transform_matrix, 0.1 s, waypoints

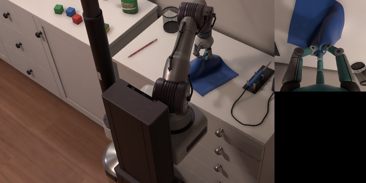R 487 184 87, 0 0 -100, 26 96 0, 4, tips 0 -9 120, 7 4 120, -8 4 120. Camera -641 -632 1443, 45 50 -74, 66 -75 -11
matrix: -0.965 0.263 0.001 0.487 0.263 0.965 -0.002 0.184 -0.001 -0.001 -1.000 0.087; gripper: 0.004; thumb: 0.000 -0.009 0.120; index: 0.007 0.004 0.120; middle: -0.008 0.004 0.120

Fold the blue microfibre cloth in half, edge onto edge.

matrix: -0.965 0.262 0.002 0.477 0.262 0.965 -0.003 0.148 -0.002 -0.002 -1.000 0.074; gripper: 0.012; thumb: 0.000 0.007 0.110; index: -0.014 -0.008 0.102; middle: 0.013 -0.007 0.103
